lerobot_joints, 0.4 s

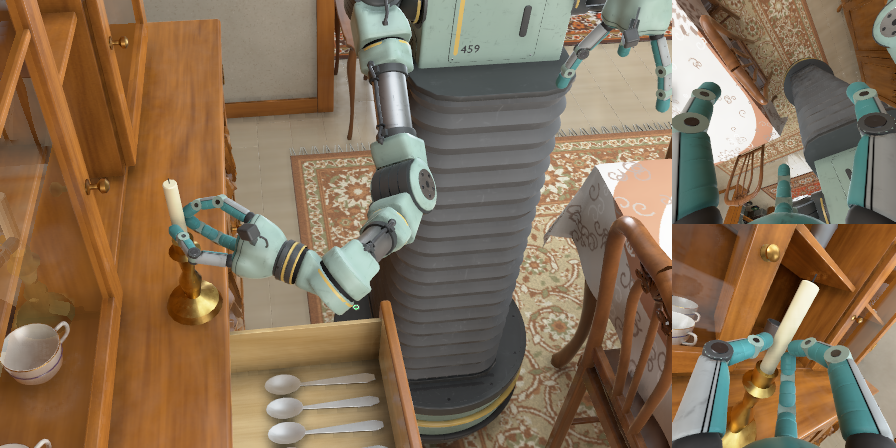R joints 55 -5 40 65 20 98 -44, 480 -553 346, -47 -87 13, -88 47 -5, 16, tips 0 -23 146, 8 9 144, -7 10 142. L joints 123 28 -83 106 -100 128 -52, 379 96 478, 0 0 -100, 0 -100 0, 142, tips 0 82 147, 71 -41 147, -71 -41 147. Torso joints 480. Camera 1271 -441 1119, -70 9 -71, 12 99 1
{"right_j1.pos": 54.6, "right_j2.pos": -4.7, "right_j3.pos": 39.6, "right_j4.pos": 65.4, "right_j5.pos": 19.5, "right_j6.pos": 97.9, "right_j7.pos": -43.8, "right_grip.pos": 11, "right_thumb_x.pos": 0.0, "right_thumb_y.pos": -23.0, "right_thumb_z.pos": 146.1, "right_index_x.pos": 8.1, "right_index_y.pos": 9.2, "right_index_z.pos": 143.8, "right_middle_x.pos": -6.8, "right_middle_y.pos": 9.9, "right_middle_z.pos": 142.4, "left_j1.pos": 123.4, "left_j2.pos": 27.6, "left_j3.pos": -82.7, "left_j4.pos": 105.7, "left_j5.pos": -100.5, "left_j6.pos": 128.2, "left_j7.pos": -51.8, "left_grip.pos": 100, "left_thumb_x.pos": 0.0, "left_thumb_y.pos": 82.0, "left_thumb_z.pos": 146.6, "left_index_x.pos": 71.1, "left_index_y.pos": -41.0, "left_index_z.pos": 146.5, "left_middle_x.pos": -71.1, "left_middle_y.pos": -41.1, "left_middle_z.pos": 146.5, "t1.pos": 479.7}

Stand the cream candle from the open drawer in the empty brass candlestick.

{"right_j1.pos": 54.7, "right_j2.pos": -4.9, "right_j3.pos": 39.6, "right_j4.pos": 65.4, "right_j5.pos": 19.3, "right_j6.pos": 98.0, "right_j7.pos": -43.9, "right_grip.pos": 17, "right_thumb_x.pos": 0.0, "right_thumb_y.pos": -25.9, "right_thumb_z.pos": 146.1, "right_index_x.pos": 17.8, "right_index_y.pos": 13.5, "right_index_z.pos": 144.4, "right_middle_x.pos": -16.5, "right_middle_y.pos": 13.9, "right_middle_z.pos": 144.0, "left_j1.pos": 123.4, "left_j2.pos": 27.6, "left_j3.pos": -82.7, "left_j4.pos": 105.7, "left_j5.pos": -100.5, "left_j6.pos": 128.2, "left_j7.pos": -51.8, "left_grip.pos": 100, "left_thumb_x.pos": 0.0, "left_thumb_y.pos": 82.0, "left_thumb_z.pos": 146.6, "left_index_x.pos": 71.1, "left_index_y.pos": -41.0, "left_index_z.pos": 146.5, "left_middle_x.pos": -71.1, "left_middle_y.pos": -41.1, "left_middle_z.pos": 146.5, "t1.pos": 479.7}
